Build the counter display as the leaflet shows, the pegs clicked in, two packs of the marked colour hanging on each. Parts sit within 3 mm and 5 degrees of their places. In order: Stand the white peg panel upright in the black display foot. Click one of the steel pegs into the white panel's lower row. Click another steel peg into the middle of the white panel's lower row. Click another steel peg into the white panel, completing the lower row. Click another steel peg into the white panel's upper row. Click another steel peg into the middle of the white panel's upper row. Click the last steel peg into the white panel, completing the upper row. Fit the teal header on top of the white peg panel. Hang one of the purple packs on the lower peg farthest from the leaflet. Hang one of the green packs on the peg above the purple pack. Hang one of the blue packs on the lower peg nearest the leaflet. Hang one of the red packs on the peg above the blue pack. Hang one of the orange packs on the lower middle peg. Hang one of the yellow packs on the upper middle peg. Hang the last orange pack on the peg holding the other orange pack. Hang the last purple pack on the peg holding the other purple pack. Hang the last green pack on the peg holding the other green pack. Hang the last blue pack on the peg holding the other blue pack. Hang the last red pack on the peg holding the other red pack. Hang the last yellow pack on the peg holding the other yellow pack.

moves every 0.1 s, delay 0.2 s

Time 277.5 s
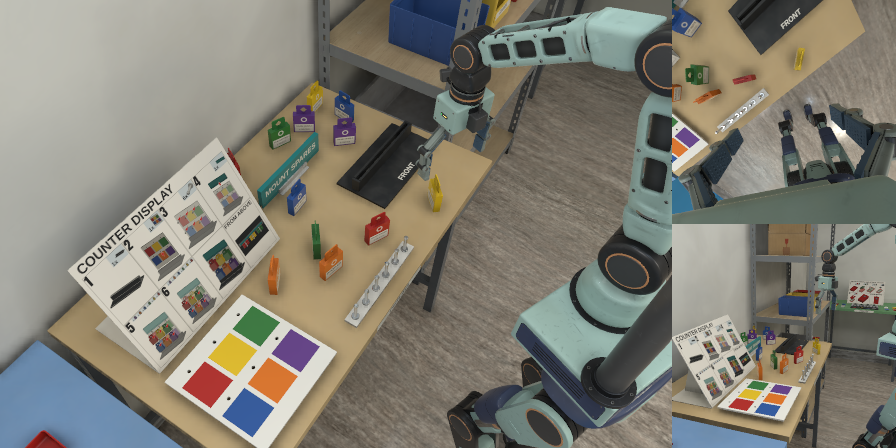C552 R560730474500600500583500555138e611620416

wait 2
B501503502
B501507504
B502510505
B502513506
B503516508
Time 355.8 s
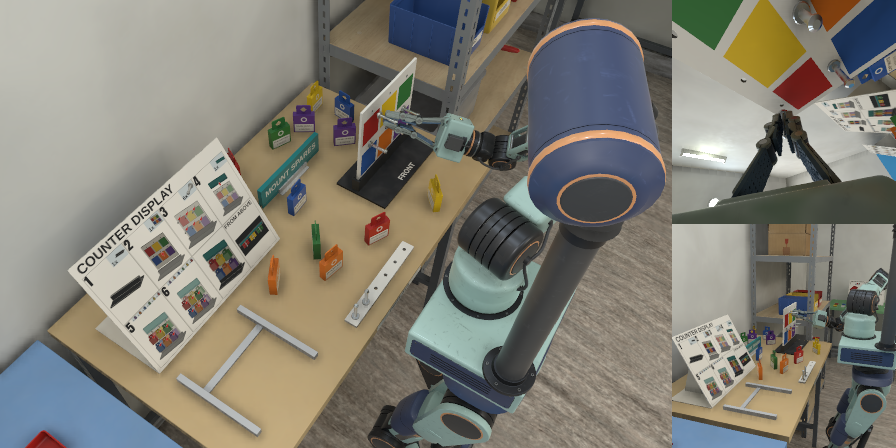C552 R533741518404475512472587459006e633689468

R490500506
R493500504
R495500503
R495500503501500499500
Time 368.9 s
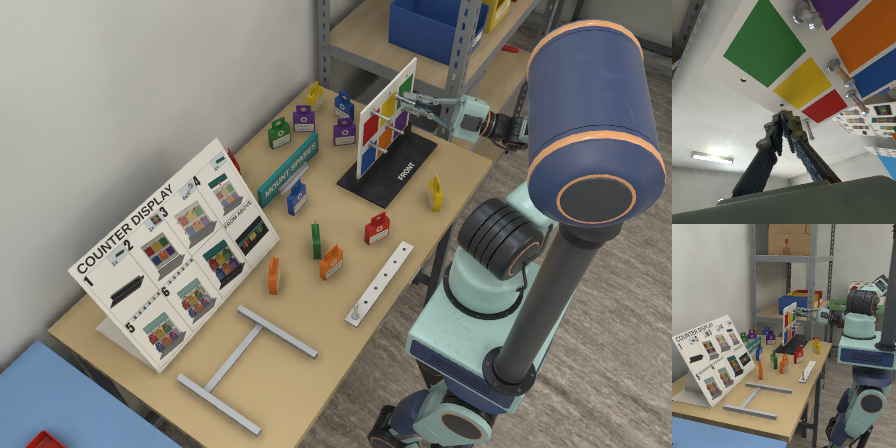C552 R544741534404475512473587459006e635697467

R490500506
R493500505
R495500503
R495500503
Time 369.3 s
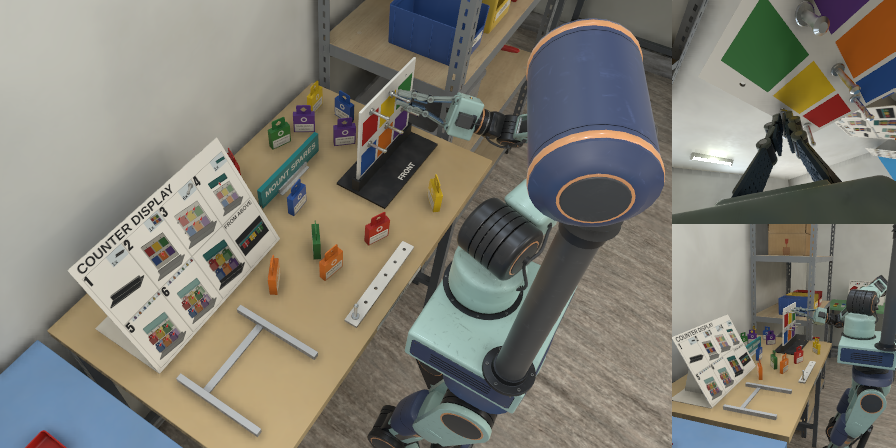C552 R540741537404475512472587459006e633698469

R496500502496500503500
R496500502492500506500
R496500501489500507500
R496500501488501508500
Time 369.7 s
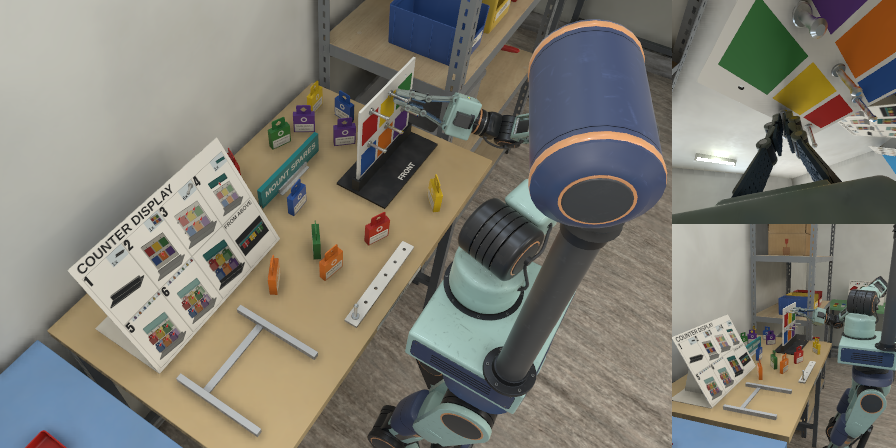C552 R540741537405473513470584455006e633699470

R496501501487501509500
R496501501487500509500
R496500501487500509500
R496500501487500508500
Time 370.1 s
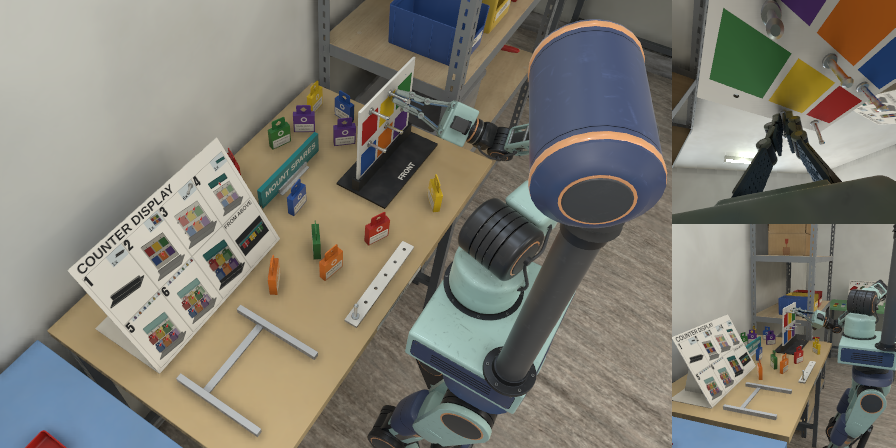C552 R539741537409463520459569440006e634705470

R496500501487500508500
R496500501487500509500
R497500501487500509500
R497500501487500508500
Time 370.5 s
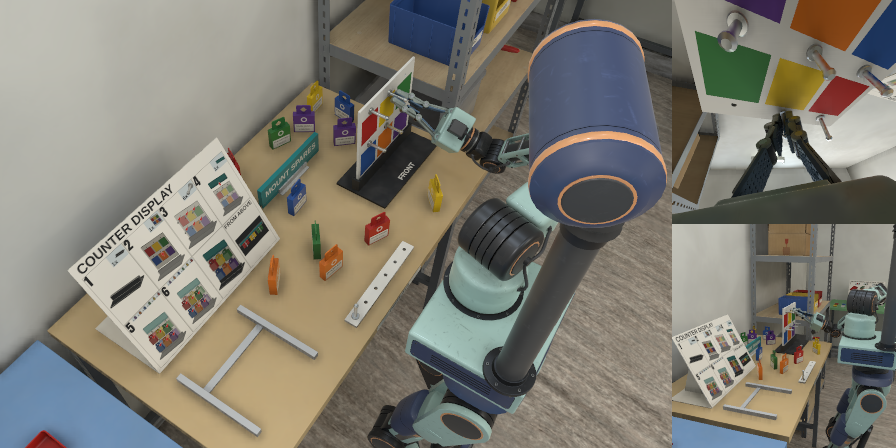C552 R538742537415456528451550429006e635709469

R497500501487500508500
R497500500487500509500
R497500500487500509500
R497500501487500509500
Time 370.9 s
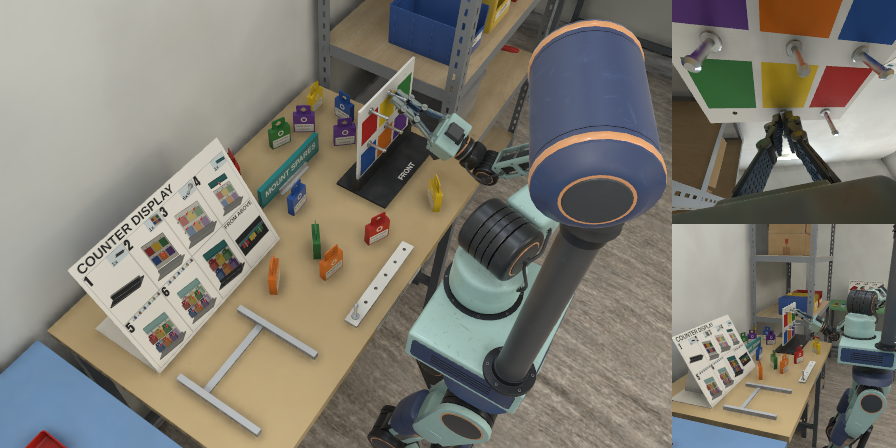C552 R538742536420452537446529421006e636712467

R496500501487499508500
R497499501487499508500
R497500500488500508500
R497500500488500509500
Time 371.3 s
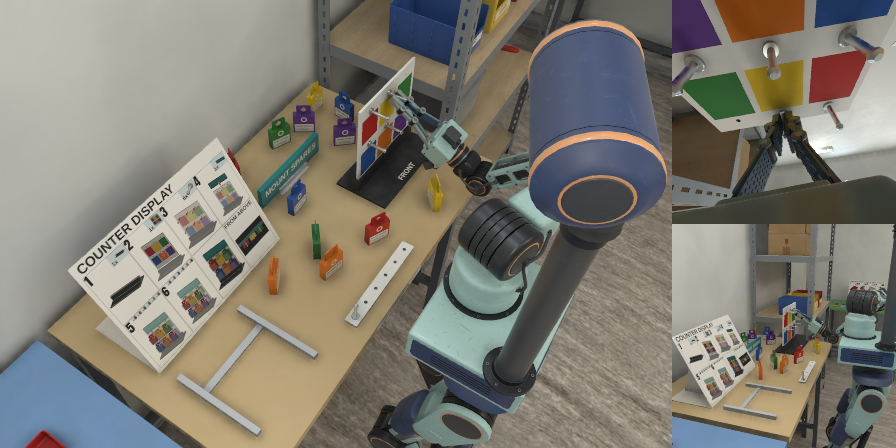C552 R538742536426450545444509418006e637714466

R497499501487500509500
R497499501487499509500e504507494
R497499501490500507500
R498500500493500505500
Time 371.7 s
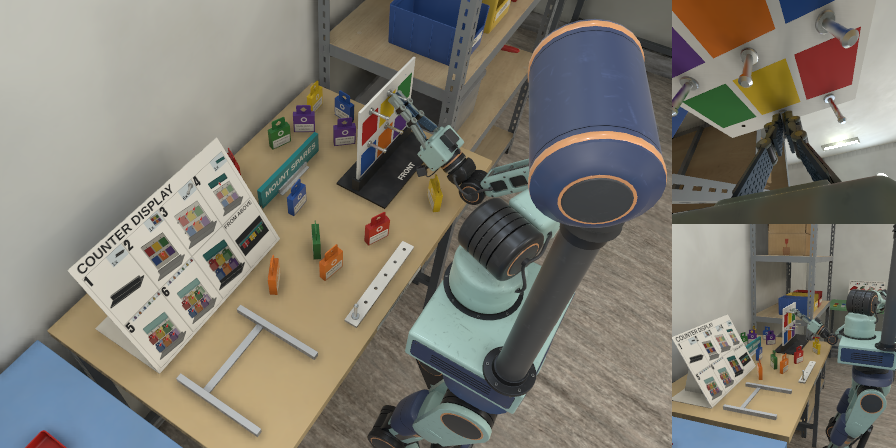C552 R537742535433450556444483419006e639717463

R501500499495500503500
R504500497
hold
hold
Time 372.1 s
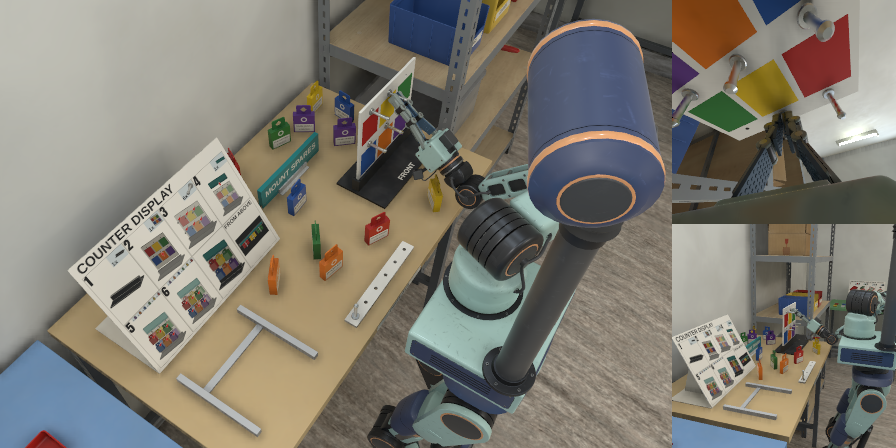C552 R538742535436452559445475420006e640717461

R501500499
hold
R501500499500500500515
hold
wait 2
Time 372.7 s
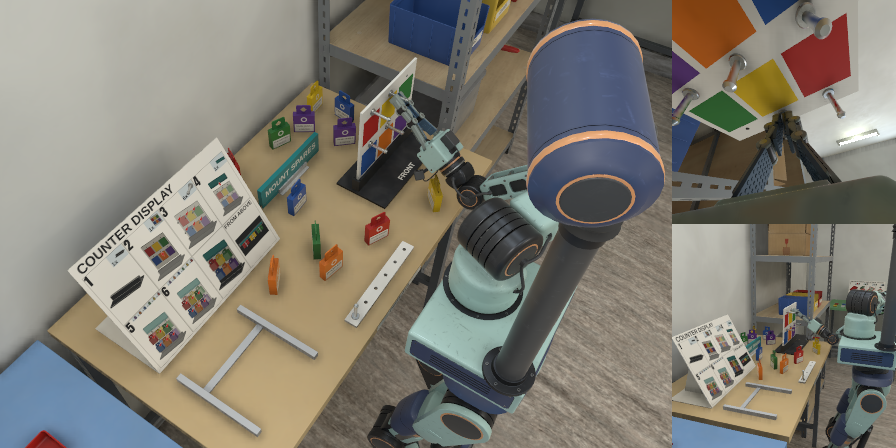C552 R538742535436452559445475420008e640717461

hold
hold
R513500491
R524500481501499500500
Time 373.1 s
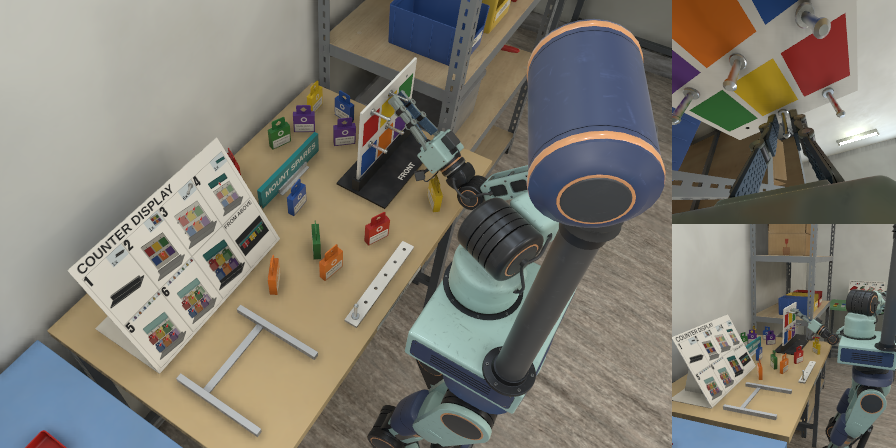C552 R539742534436452559445475420022e641717461

R523500473504495497500
R513502470508490494500
R504503470510487493500
R500503470511486493500
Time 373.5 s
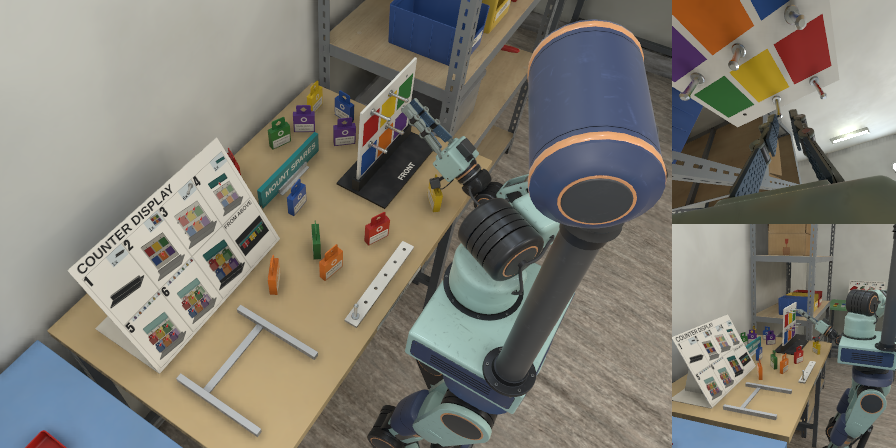C552 R547742524430452552450482415022e645711455

R497503470511486492500
R496503470511485491500
R495504469511485491500
R494504469511485492500
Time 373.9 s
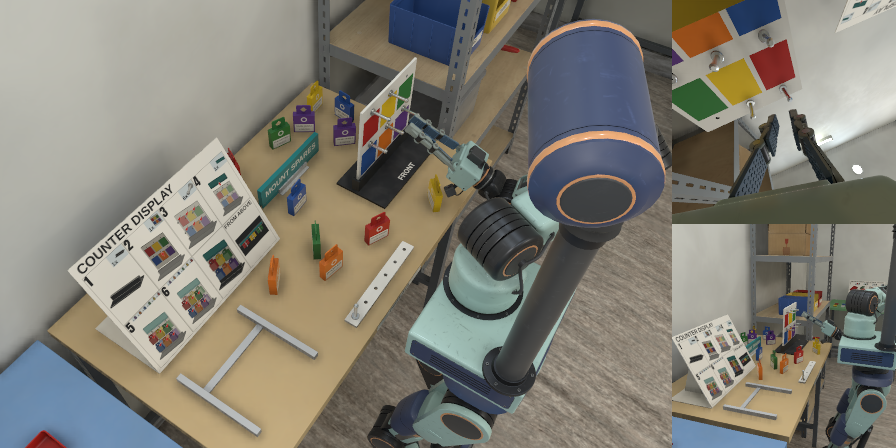C552 R547744511416455529468501405022e644704457

R492505469511486491500
R490506469510486490500e493484507
R488506468510485490500
R488507468510486490500
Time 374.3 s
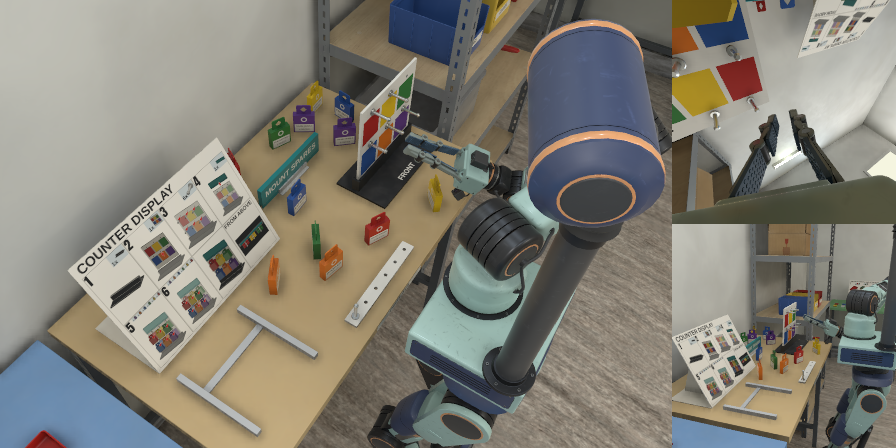C552 R544746497407464504489518402022e641697460

R486508467510486490500
R485507467510486490500
R483508467510486489500
R483509467509486489500e484477509
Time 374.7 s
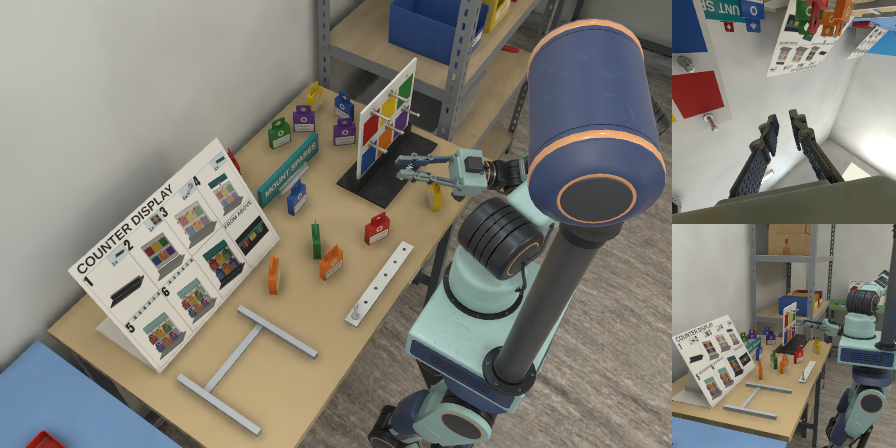C552 R538749483404479480512533406022e636688464

R483509467509486489500e483477508
R483508466510486489500
R482508467509487489500
R482509467509487489500
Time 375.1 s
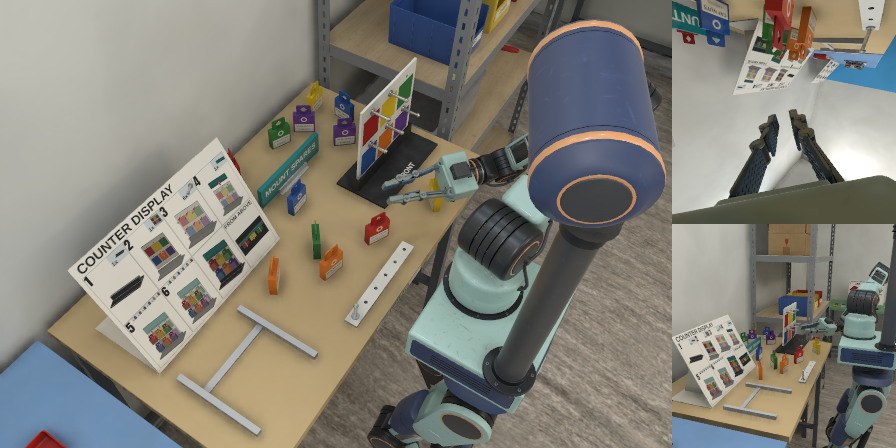C552 R530753468409499459537541417022e628678468

R484509468509487489500
R485509470510487489500
R486509472510487489500
R486508473509487489500e470476505
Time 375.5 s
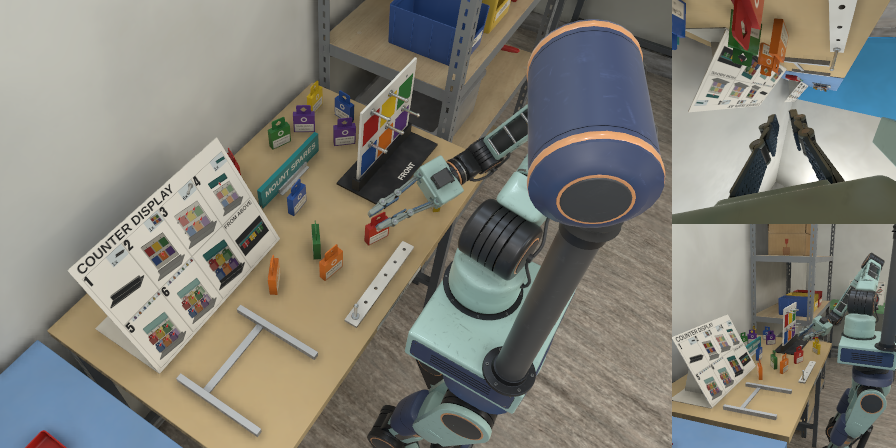C552 R523757454420520444558544432022e617667471

R488509475509487489500
R490509477510487489500
R491510479510487489500
R492509481510487489500
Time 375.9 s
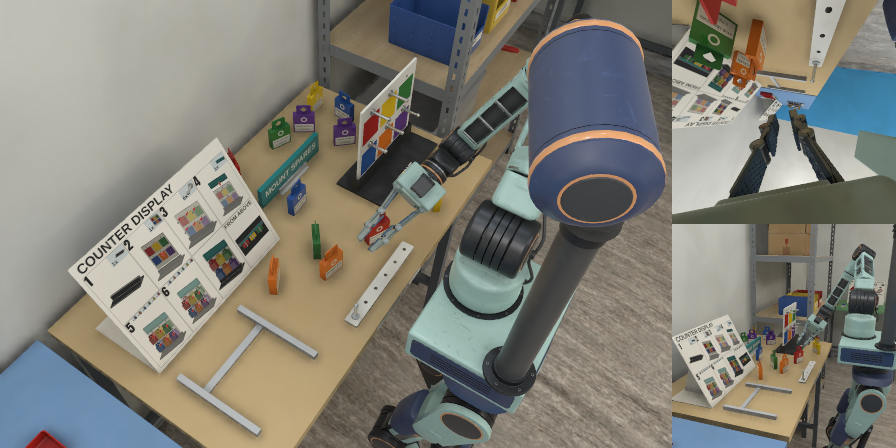C552 R518761443437541434577542451022e603656473

R493509483510487489500
R494510485510488489500
R496510486510488489500
R496509486511488489500
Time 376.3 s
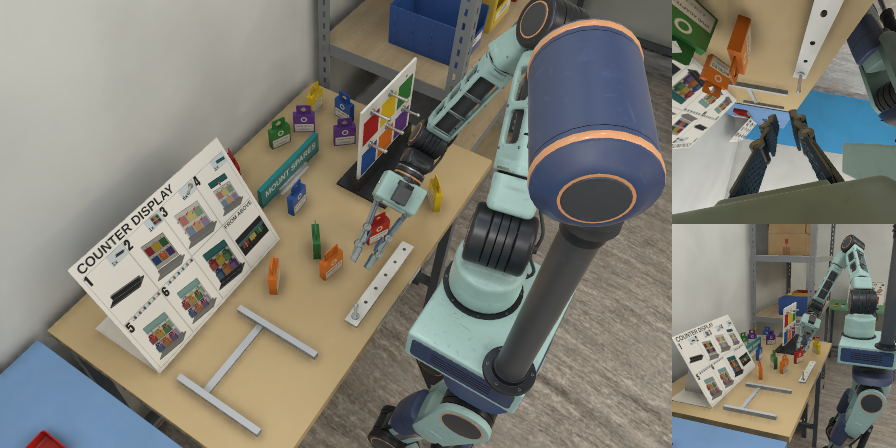C552 R515765436458560432590534473022e586647472

R496509487511488490500
R496510487510488490500
R496510487510487489500
R495509487510487489500
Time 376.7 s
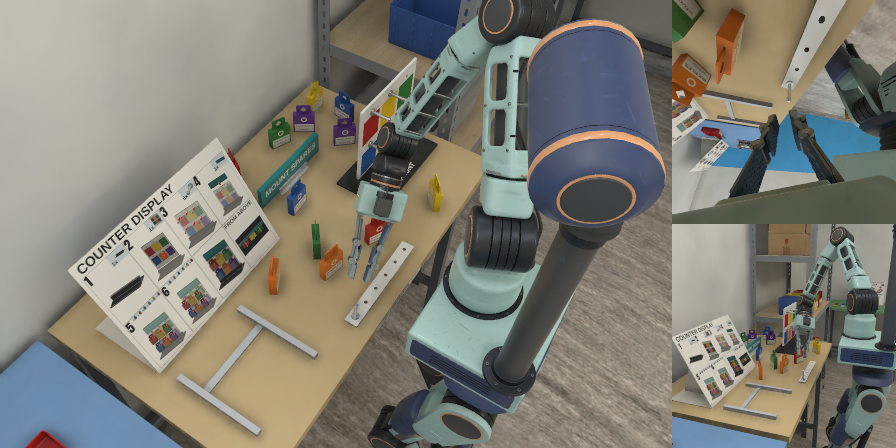C552 R513769431478574436597523493022e572641468

R495510487510488490500
R496512488510489491500
R497515491508491492500
R498516494505495495500
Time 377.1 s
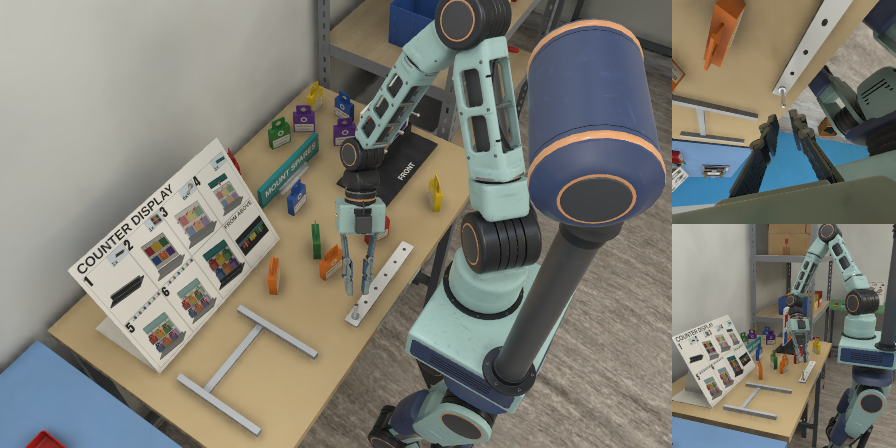C552 R511774424504585447599505515022e548637459

R500510497502498498500
hold
hold
R500500500
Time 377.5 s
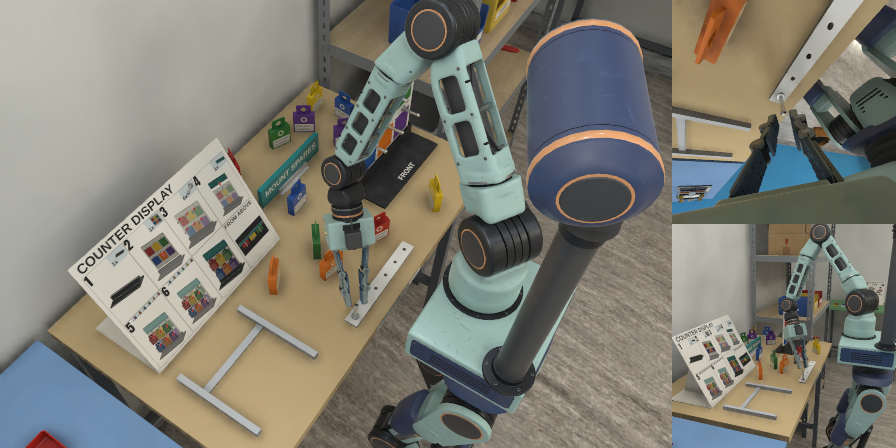C552 R511778423510587452598500520022e541639458

hold
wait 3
R500510500
R500520500e490516515
R500522500e490518516
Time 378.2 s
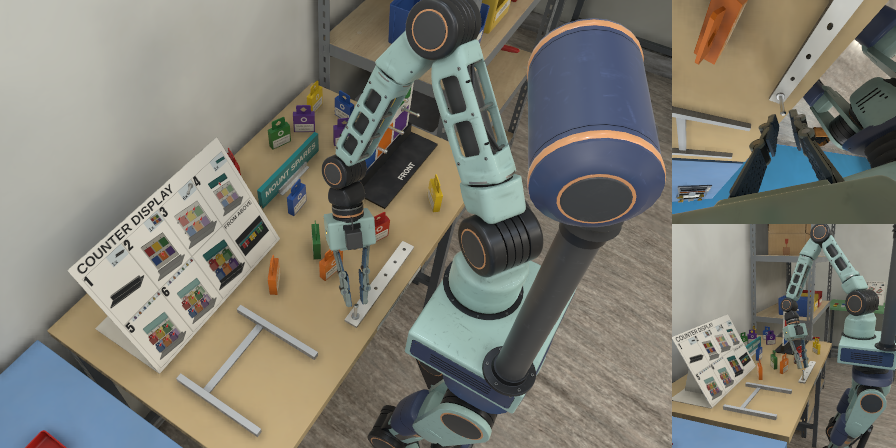C552 R511780423510587452598500520022e540640459

R500518501e491515511
R500514500e492511507
R500511500e493509505
R500507500e496505503
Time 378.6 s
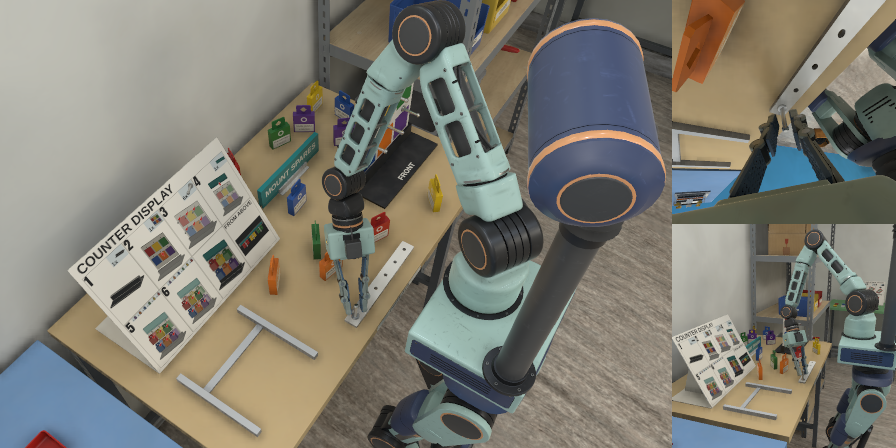C552 R511788423510587451598500520022e536647465

Re499502501
hold
R500499500500500500478
hold
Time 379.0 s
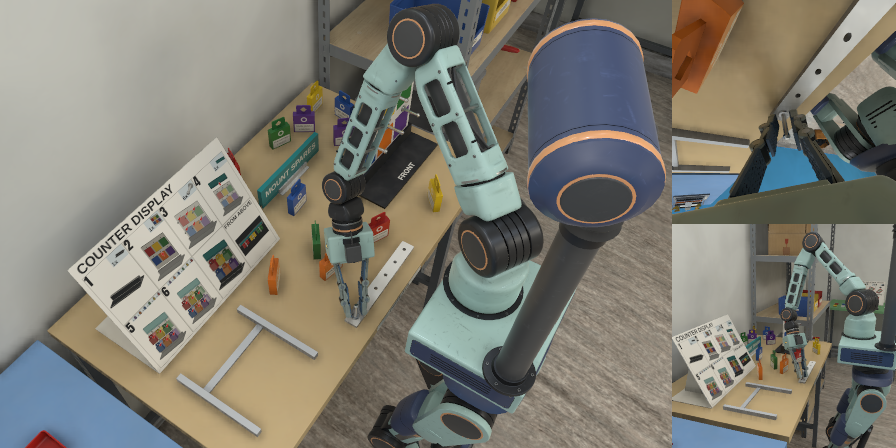C552 R511790423510587452598500520022e535648466

hold
hold
hold
hold
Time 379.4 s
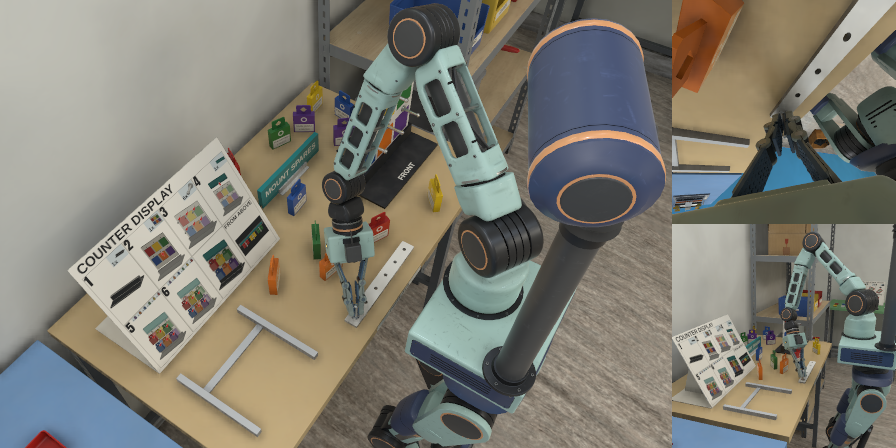C552 R511790423510587451598500520007e535648466

hold
hold
R501487505500501501500
R504473511499503503500
R509467522498506506500
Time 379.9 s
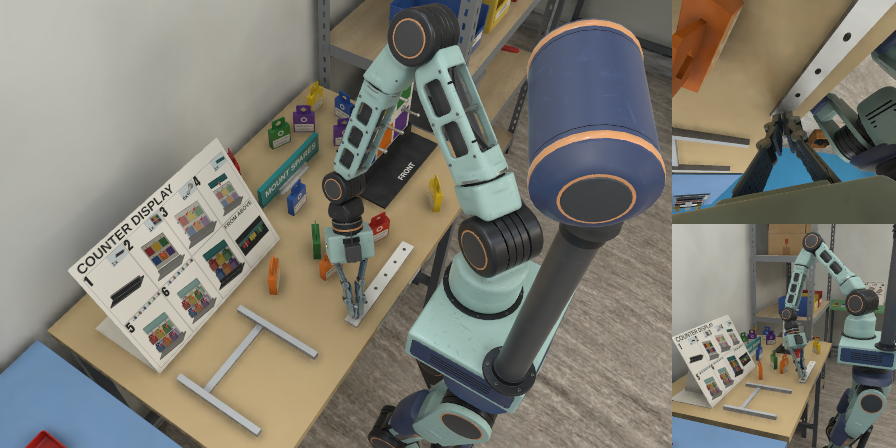C552 R511788424509587451598501520006e537646465

R511467532497508508500
R513466539496510509500
R514467540496511510500
R514467541496511511500
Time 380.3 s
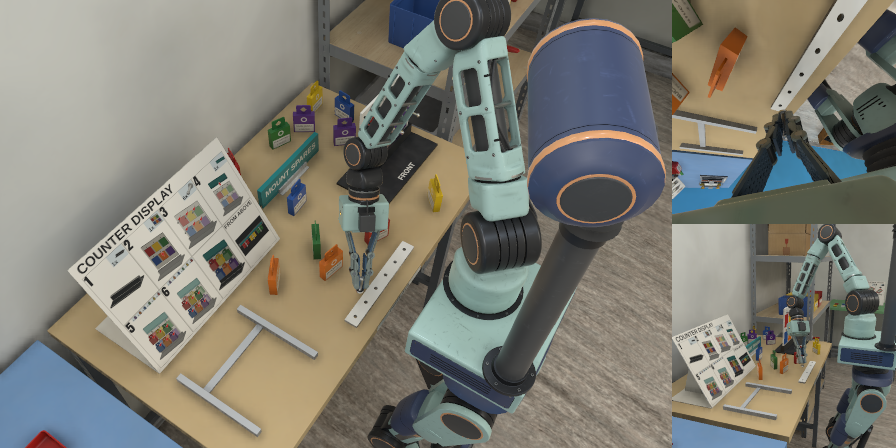C552 R515773436494586449599512508006e559636461

R515465542496511511500
R514466540495512512500
R514466539495513513500e536498490
R514466538495513513500e533501493
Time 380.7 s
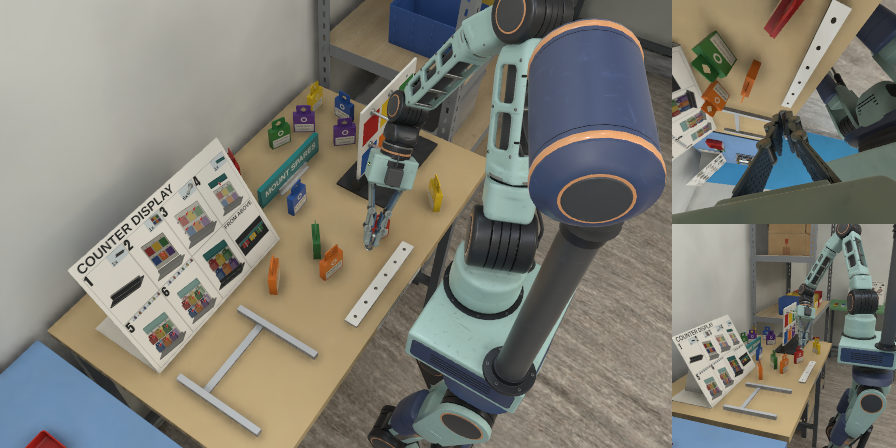C552 R521758453471580447595528490006e577631455

R514467536494513513500
R512469533494513513500
R511471530494513513500
R511471528493513514500
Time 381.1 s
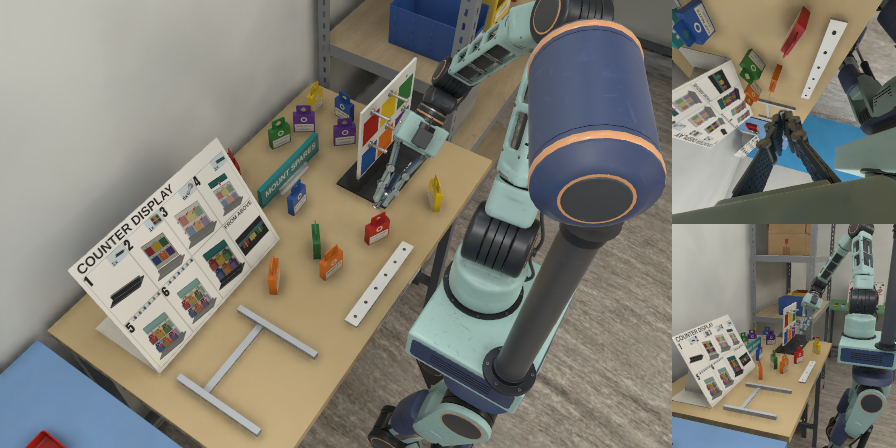C552 R527744469447568449585543469006e589631452

R512472526493513514500
R511473526493513514500
R510474525494513513500
R511475525494514513500
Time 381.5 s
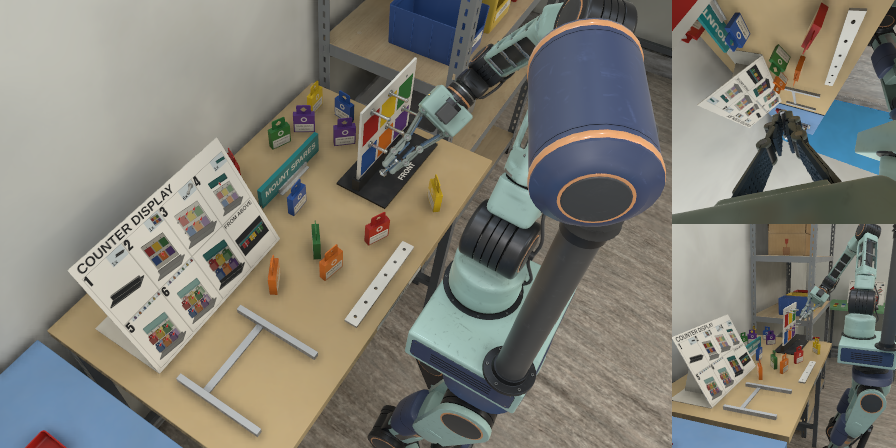C552 R532732480426551456567554450006e598634451

R511477525493513514500
R511481526493513514500e525516504
R511485528494513514500
R512489528494513514500
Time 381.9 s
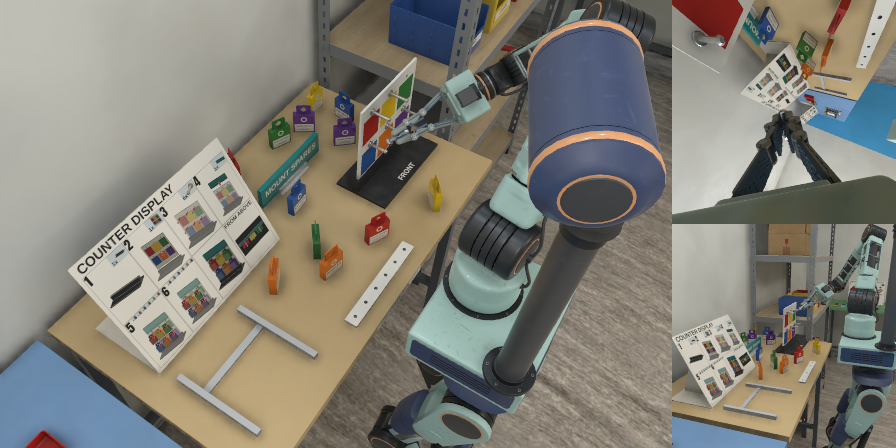C552 R536722491411531468545559433006e607639452

R512494529494513514500
R513500530494513514500
R513504531494512514500
R512509532494512514500
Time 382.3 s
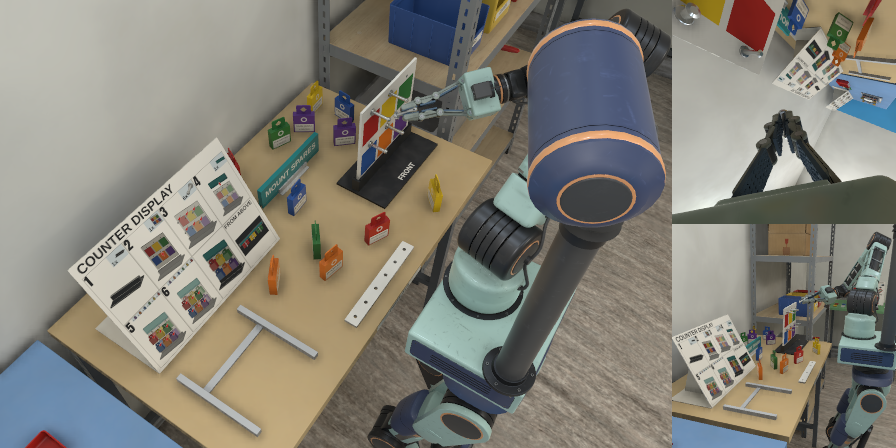C552 R541719503402510483519560422006e617649456

R512513532495512514500
R513517532495512514500e524544512
R514519534494513514500
R514521535494513514500
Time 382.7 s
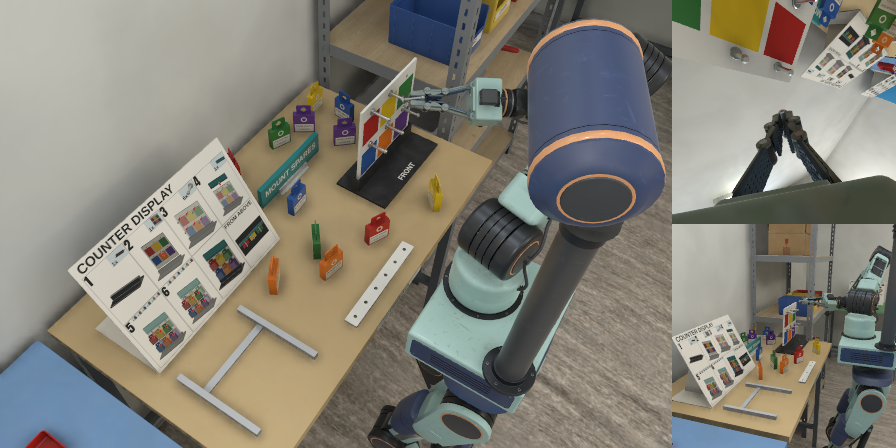C552 R546723516401490498496555417006e624661461

R513521534495512514500
R513521534495512514500
R513520534494512514500
R511519534494512514500
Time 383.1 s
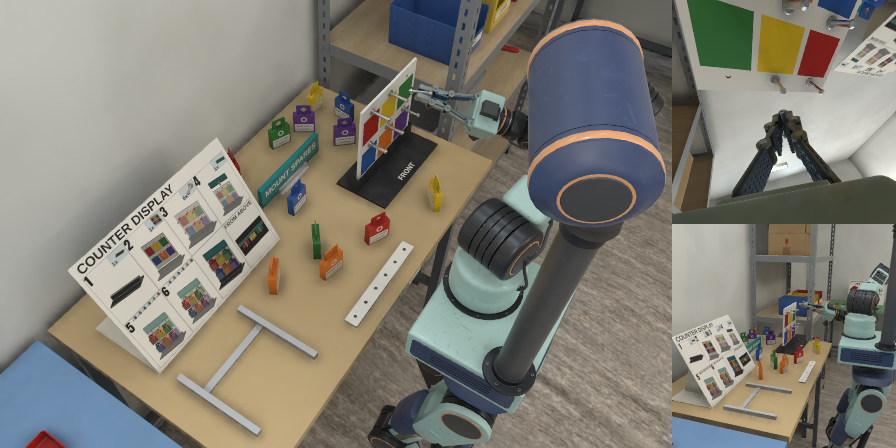C552 R553733532407467519468543416006e633688467

R508518533494512513500
R500514528496509509500
R493508522497505505500
R493503513498502502500
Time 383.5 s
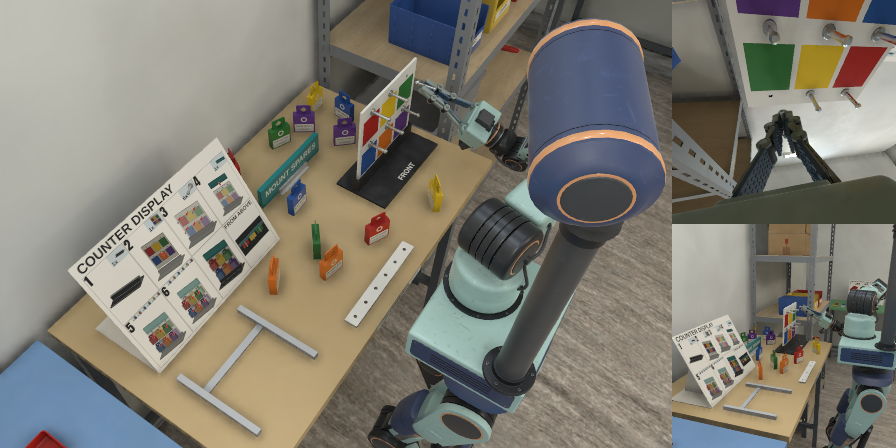C552 R556741546419453535448529419006e633706471

hold
R500499500500501500500
hold
hold
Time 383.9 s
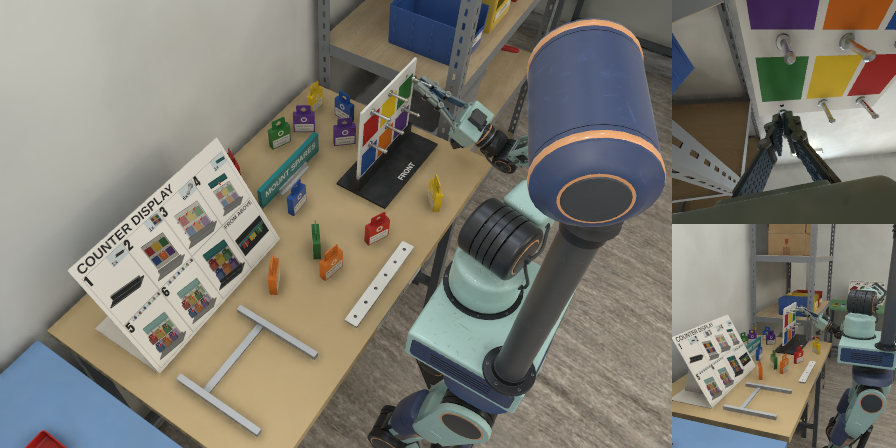C552 R554742550421452538446526420006e631708472

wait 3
R495500503
R491500506
R491500506
R494500505
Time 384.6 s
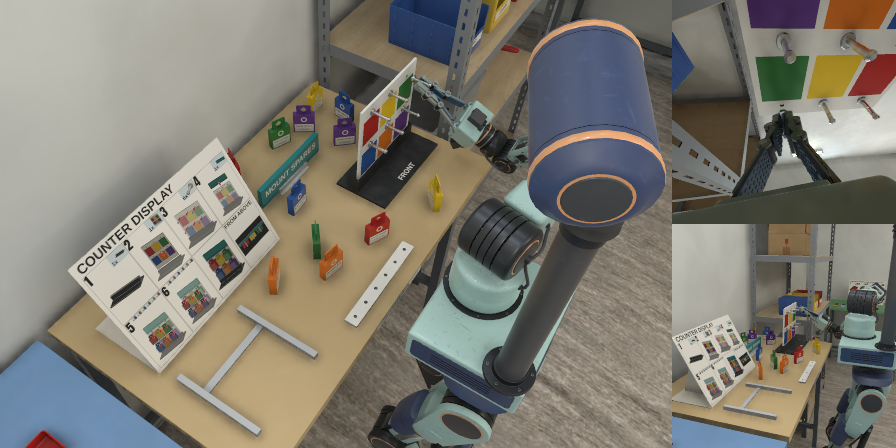C552 R553741550421452538446526420006e630708473

R495499503
R495500503
R495500502496500503500
R496500502492500506500
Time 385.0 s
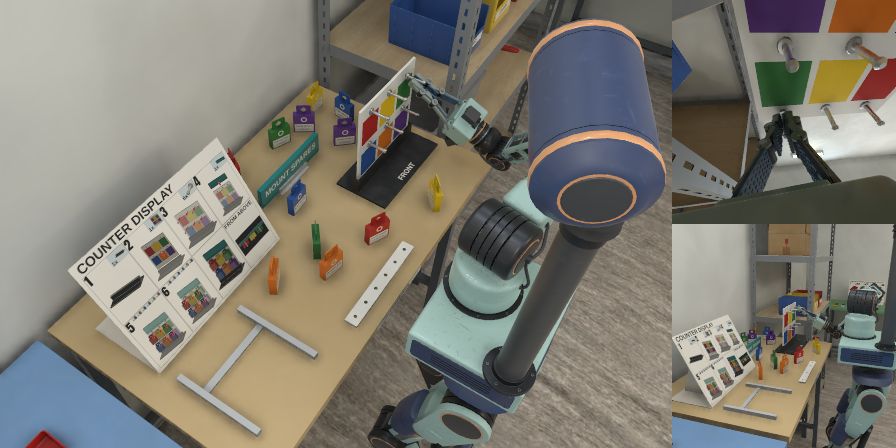C552 R550741552421452538446527420006e629709474

R496500501489500507500
R496500501488500508500
R496500501487500509500
R496500501487499509500
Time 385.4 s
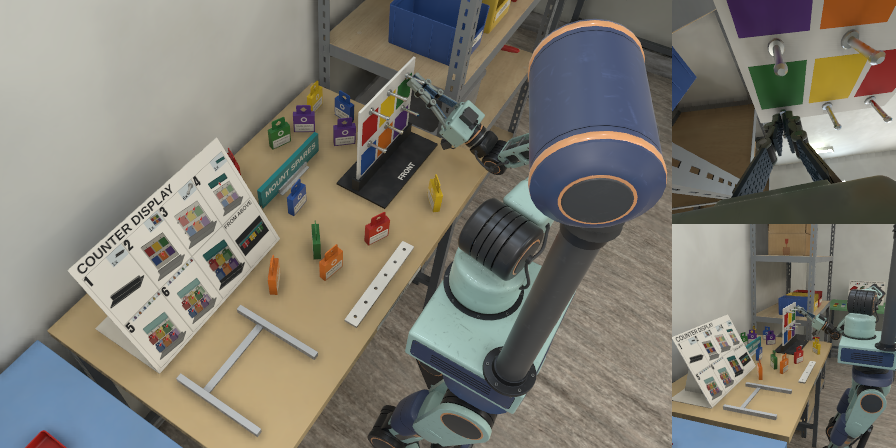C552 R550742552425450544444512418006e630710473

R496499501487499508500
R496499501487500508500
R496500501487500508500
R496500501487499509500
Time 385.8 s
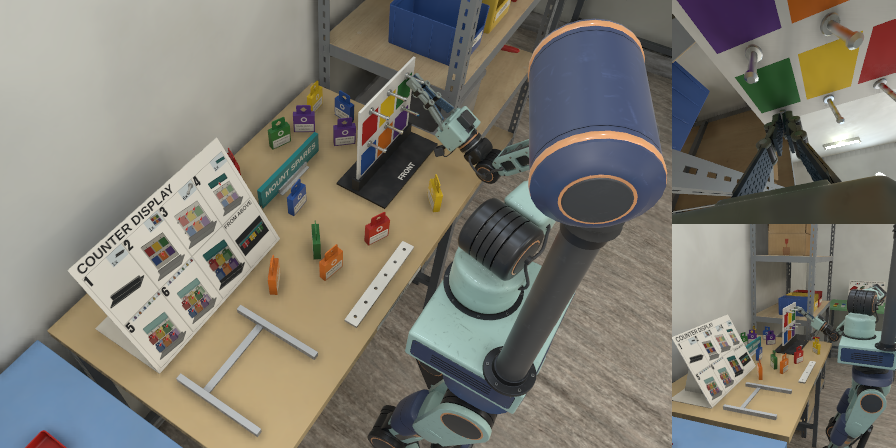C552 R549742552432450553444489418006e632709471

R496499501487499509500e506500494
R496499501487499509500
R497499501487499508500
R496499501488499508500
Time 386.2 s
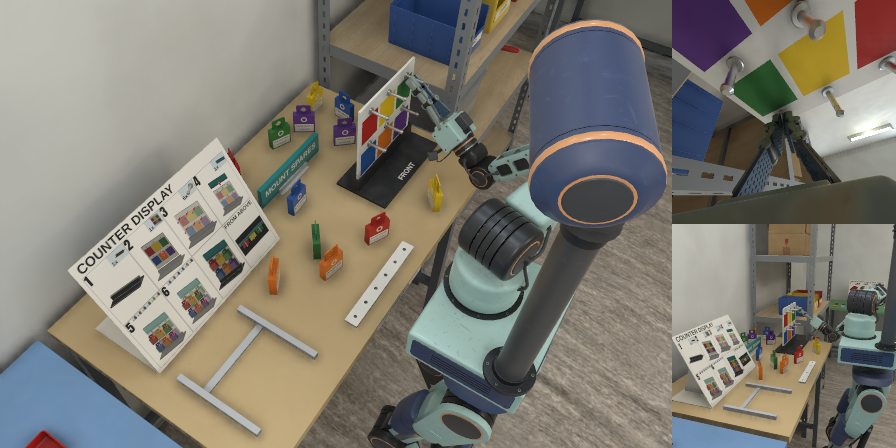C552 R549741551439453563447466423006e635709468

R496499501488500509500
R496499501487500509500
R497499501487499509500
R497499501487499509500
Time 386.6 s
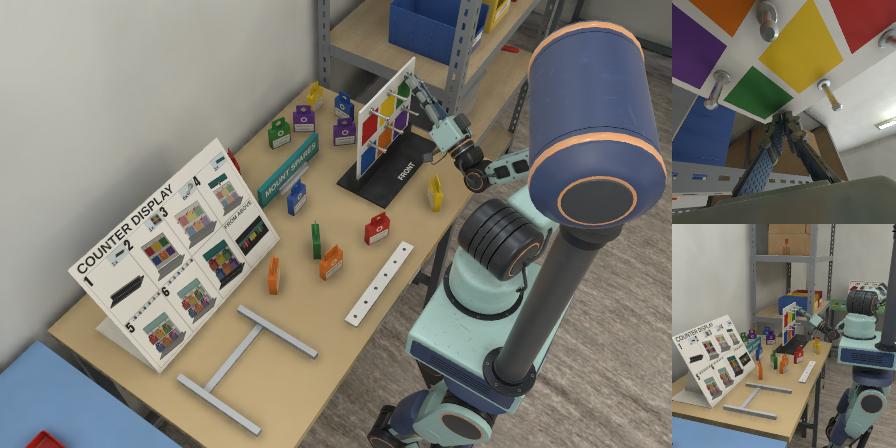C552 R548741551444457571452448430006e636708467

R497499501487499509500
R497499501487499509500
R497499501488499509500
R497499501488500508500
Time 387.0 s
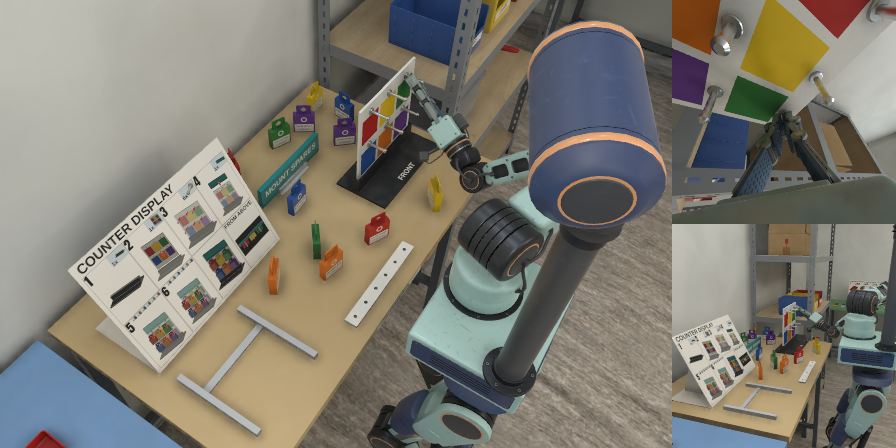C552 R548741551449466579461427443006e639704464

R497499501490499507500
R498500501493499506500
R501500499496499503500
R504500497
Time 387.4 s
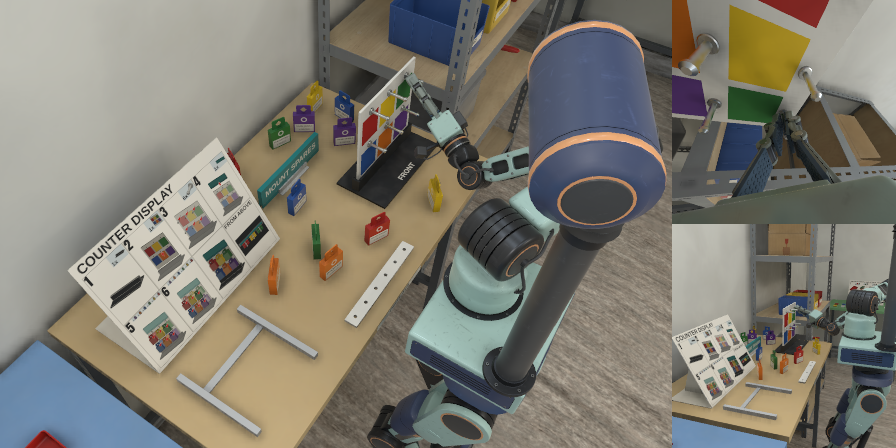C552 R548741551453473584470415456006e640702462

R504500497
hold
hold
R501500499500500500515
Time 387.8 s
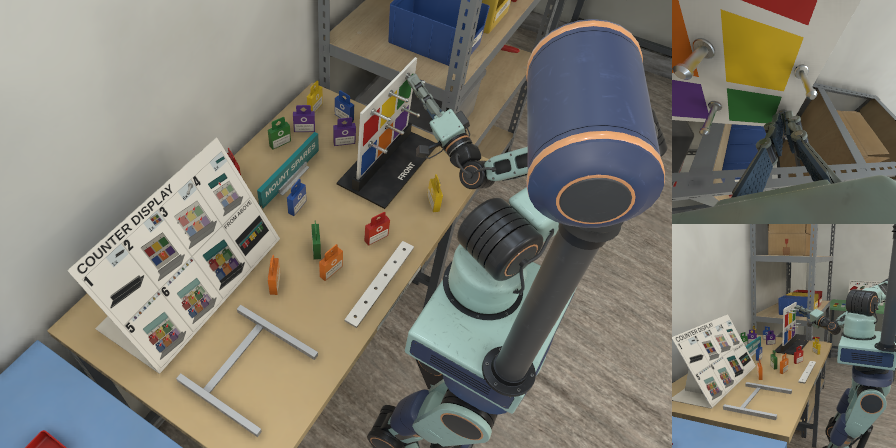C552 R549741550452475584471414458006e641700461

hold
hold
hold
hold
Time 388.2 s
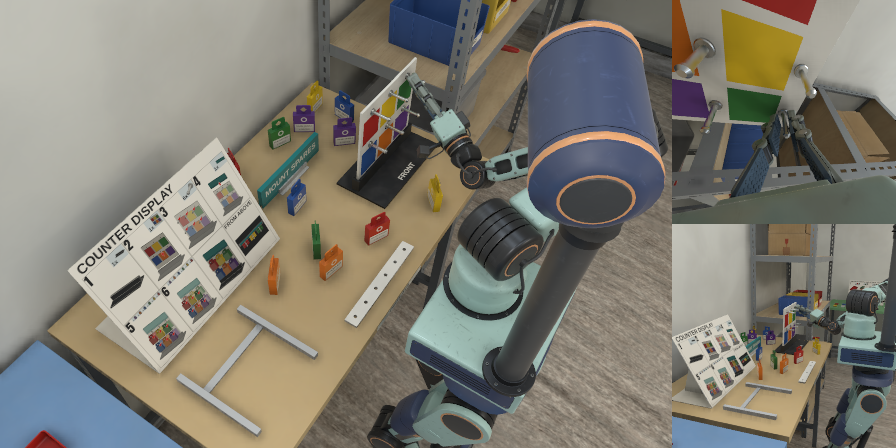C552 R549741550452475584471414458022e641700461

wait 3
R512500491
R524499483
R523494479503496496500
R513490481506491492500e509477480
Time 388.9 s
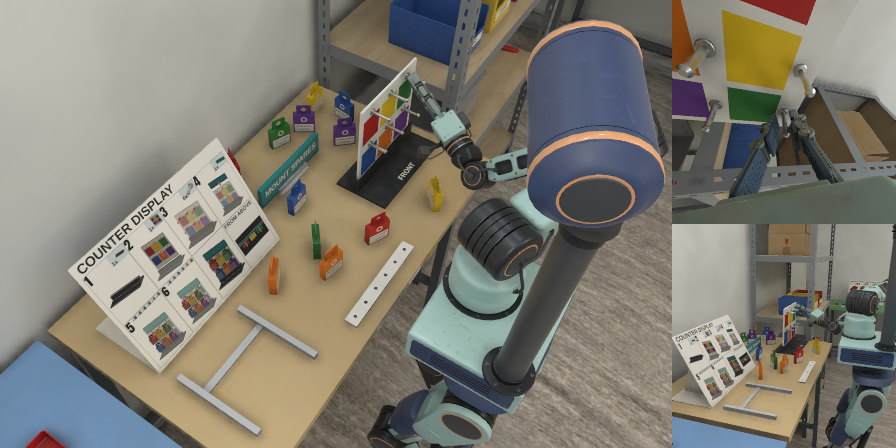C552 R551741549452475584471414458022e642700459

R506488484507489490500
R501487486507487489508
R498486487507487488500
R497486488508487488500
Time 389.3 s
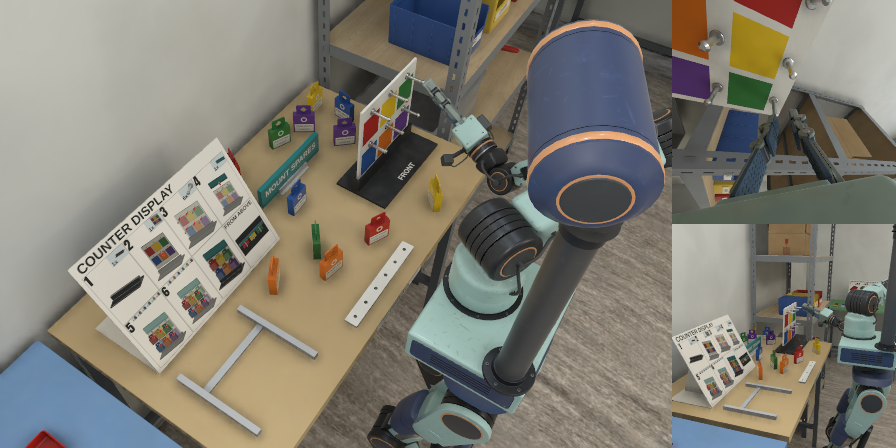C552 R558736539440475576468421448022e646687450

R495487488508487489500
R491487487508487489500
R488488487508487489500
R485489487508487489500
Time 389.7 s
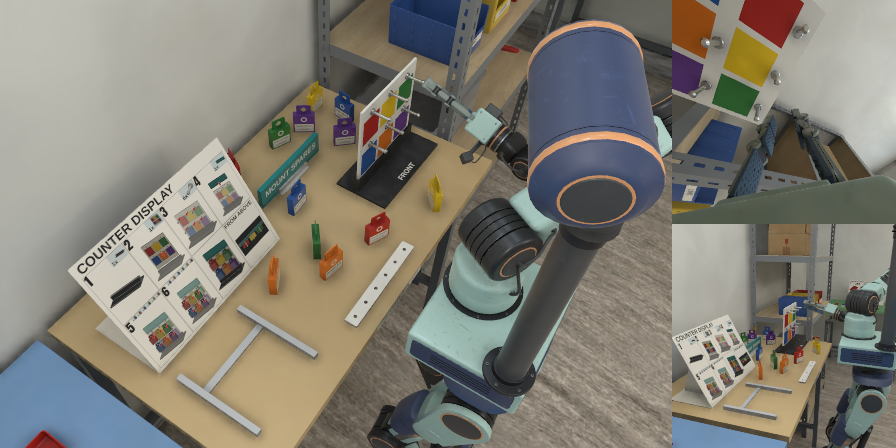C552 R556730534422480559467434433030e642674449

R481490488508487489500
R477491487508487489500
R473491487508487489500
R470492487508487490500
